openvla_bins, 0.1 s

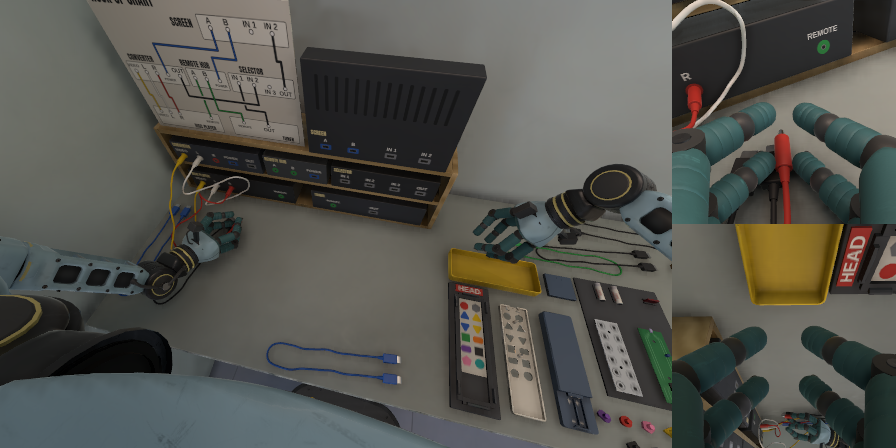R 320 39 587, -49 41 77, -22 80 -56, 20, tips 19 -18 131, 19 18 131, -19 18 131, -19 -18 131. L -268 -3 719, 48 -53 70, 82 55 -15, 10, tips 19 13 131, 19 -13 131, -19 -13 131, -19 14 131. Base. Head 17 54. Camera 1421, 0 -58 -81

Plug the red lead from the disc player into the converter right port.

128 128 128 128 128 128 47 128 128 128 128 128 128 128 128 128 128 128 128 128 128 128 128 128 128 21 128 128 128 128 128 128 128 128 128 128 128 128 128 128 128 128 128
